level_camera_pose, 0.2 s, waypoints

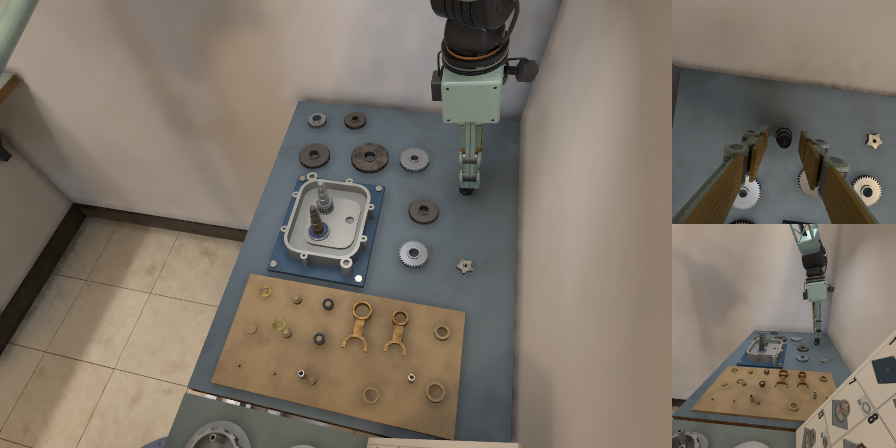R 187 653 523, 13 99 -3, -23 0 -97, 47. Camera 733, -8 84 53, 100 10 0
R547663381513599497477500403047

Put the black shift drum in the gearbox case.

R547663381514599497477500403044
